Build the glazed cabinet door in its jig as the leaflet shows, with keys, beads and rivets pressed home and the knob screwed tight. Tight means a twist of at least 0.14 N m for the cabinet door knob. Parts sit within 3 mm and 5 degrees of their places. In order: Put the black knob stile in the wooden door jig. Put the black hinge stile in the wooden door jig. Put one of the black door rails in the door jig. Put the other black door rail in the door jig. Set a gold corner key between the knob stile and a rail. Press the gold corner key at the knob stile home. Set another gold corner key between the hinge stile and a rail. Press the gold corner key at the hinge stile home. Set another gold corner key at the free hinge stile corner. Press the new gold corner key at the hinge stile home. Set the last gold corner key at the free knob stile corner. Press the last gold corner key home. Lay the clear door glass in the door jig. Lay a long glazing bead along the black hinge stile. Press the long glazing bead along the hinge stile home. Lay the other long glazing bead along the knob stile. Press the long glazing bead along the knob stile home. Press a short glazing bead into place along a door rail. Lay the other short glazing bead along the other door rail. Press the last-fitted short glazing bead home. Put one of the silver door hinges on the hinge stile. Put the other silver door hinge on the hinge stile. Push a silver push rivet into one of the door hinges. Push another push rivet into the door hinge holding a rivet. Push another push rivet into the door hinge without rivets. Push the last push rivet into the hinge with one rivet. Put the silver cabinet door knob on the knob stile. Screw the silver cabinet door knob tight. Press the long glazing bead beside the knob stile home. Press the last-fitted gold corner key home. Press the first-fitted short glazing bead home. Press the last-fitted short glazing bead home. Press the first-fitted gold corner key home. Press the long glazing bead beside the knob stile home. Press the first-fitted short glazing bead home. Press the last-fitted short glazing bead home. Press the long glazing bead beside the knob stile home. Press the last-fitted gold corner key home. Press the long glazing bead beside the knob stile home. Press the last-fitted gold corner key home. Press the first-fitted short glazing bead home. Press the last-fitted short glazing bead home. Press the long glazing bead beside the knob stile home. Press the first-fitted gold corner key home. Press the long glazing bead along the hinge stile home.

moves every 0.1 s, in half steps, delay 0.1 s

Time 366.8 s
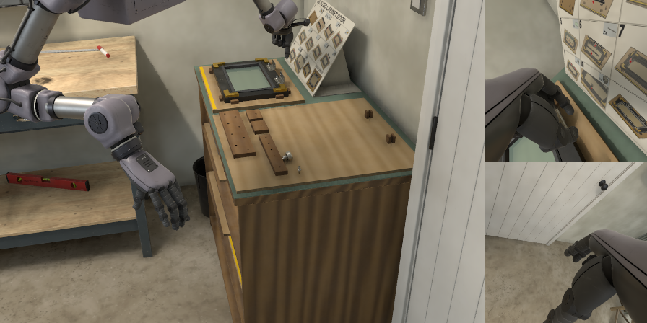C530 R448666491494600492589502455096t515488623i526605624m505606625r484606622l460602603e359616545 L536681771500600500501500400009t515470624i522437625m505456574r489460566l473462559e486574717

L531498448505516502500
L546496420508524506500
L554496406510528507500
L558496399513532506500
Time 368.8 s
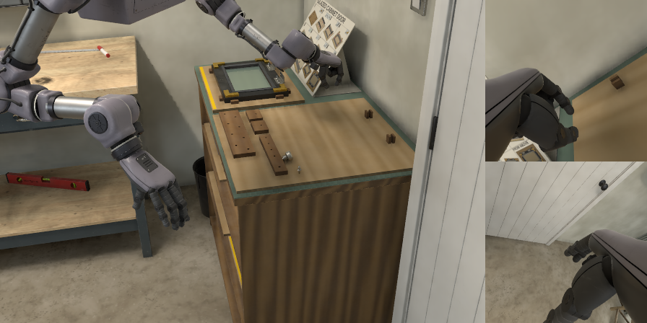C530 R448666491494600492589502454096t515488623i526605624m505606625r484606622l460602603e359616545 L568680686513596523409521465009t515470624i522437625m505456574r489460566l473462559e471606700

L494504434497540501500
L493504436497540501500
L492506438497540501500
L491506441497538501500
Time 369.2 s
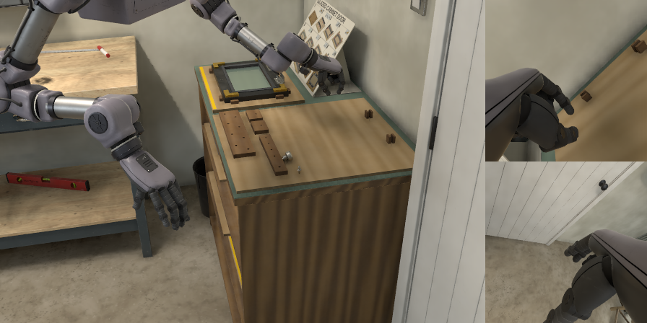C530 R448666491494600492589502454096t515488623i526605624m505606625r484606622l460602603e359616545 L567680673519597518402520492009t515470624i522437625m505456574r489460566l473462559e467609698

L489504441498538504500
L489504441498540504500
L488506442497540503500
L486506443497540503500
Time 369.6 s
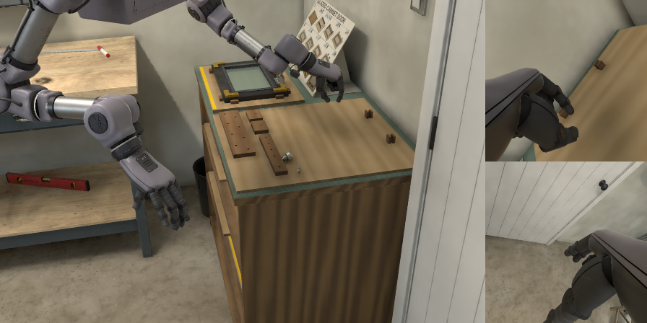C530 R448666491494600492589502454096t515488623i526605624m505606625r484606622l460602603e359616545 L565681660521597512404519519009t515470624i522437625m505456574r489460566l473462559e464611696

L484504443498540504500
L483504444498540504500
L482506446498540504500
L481506448500540504500
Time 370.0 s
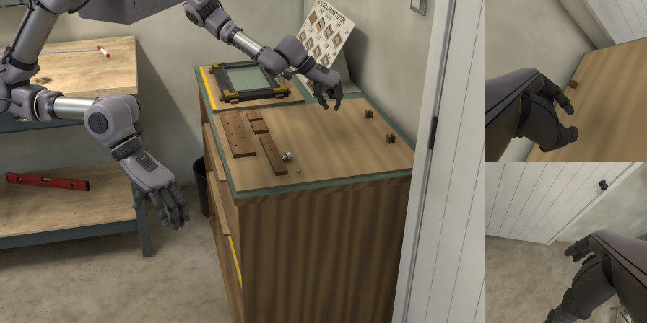C530 R448666491494600492589502454096t515488623i526605624m505606625r484606622l460602603e359616545 L562683648521598505412517544009t515470624i522437625m505456574r489460566l473462559e463613694

L482506446500540504500
L482506446499540506500
L481506448499542506500
L481504450500540504500
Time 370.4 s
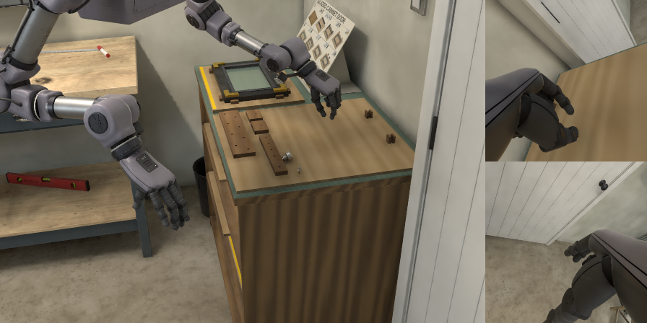C530 R448666491494600492589502454096t515488623i526605624m505606625r484606622l460602603e359616545 L558684637519598499428515567009t515470624i522437625m505456574r489460566l473462559e463615691

L479506449502540505500
L479506449501540507500
L479506449501540507500
L480506452502540505500
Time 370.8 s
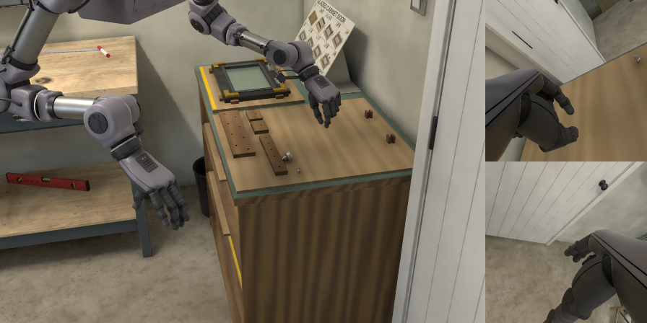C530 R448666491494600492589502454096t515488623i526605624m505606625r484606622l460602603e359616545 L554685626515599495449512585009t515470624i522437625m505456574r489460566l473462559e466618688

L476508450502540505500
L478508451504540506500
L477508453504538506500
L478506451504540506500
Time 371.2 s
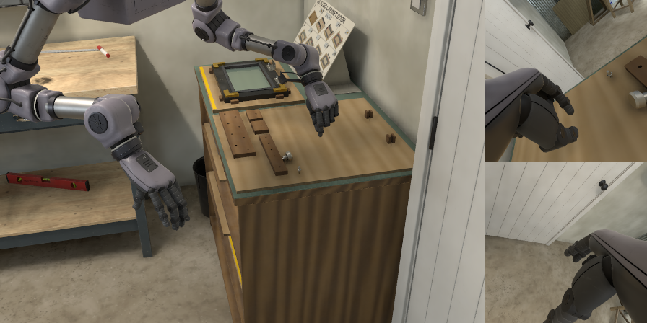C530 R448666491494600492589502454096t515488623i526605624m505606625r484606622l460602603e359616545 L549687616511599494474509596009t515470624i522437625m505456574r489460566l473462559e470623681

L476506450504540506500
L476506450505540504500
L475508452507540505500
L476508450507540505500
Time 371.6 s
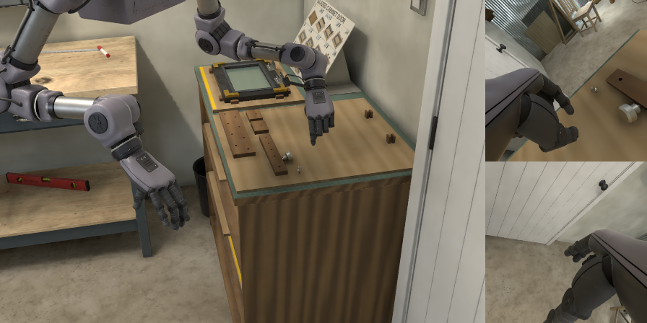C530 R448666491494599492589502454096t515488623i526605624m505606625r484606622l460602603e359616545 L544688607507600494499506600009t515470624i522437625m505456574r489460566l473462559e472629669

L476506450505538504500
L474506449505538504500
L473508451507540505500
L478512451507538503500
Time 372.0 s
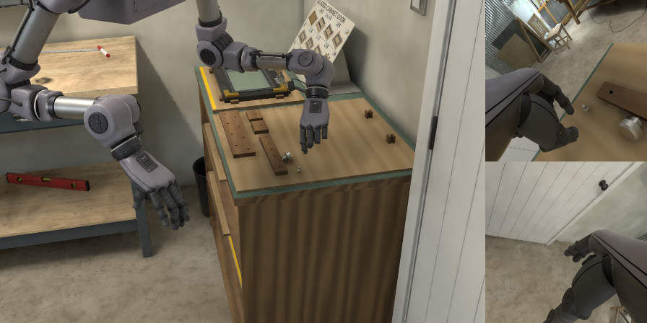C530 R448666491494599492589502454096t515488623i526605624m505606625r484606622l460602603e359616545 L538690595502600497530502595009t515470624i522437625m505456574r489460566l473462559e474634653

L478518455505534502500
L484524471504522502500
L491526485502512501500
L499518497502504501500
